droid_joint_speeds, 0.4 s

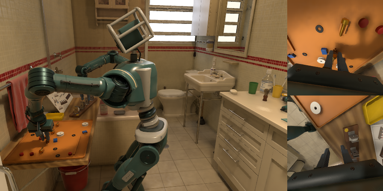R joints 107 36 -109 110 -83 85 -23, 422 -159 144, 1 -14 -99, 100 6 0, 36. L joints -63 129 32 106 116 -33 -38, 454 238 45, 14 -35 -93, 94 35 0, 15. Torso joints 357. Base. Camera -252 1054 590, 20 -93 -30, -98 -21 2

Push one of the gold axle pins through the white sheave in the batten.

[0.00, 0.00, 0.00, 0.00, 0.00, 0.00, 0.00, 0.67, 0.30, 0.20, 0.10, 0.01, 0.22, -0.23, 0.22, 0.92, -0.002, 0.000, 0.000, 0.000]
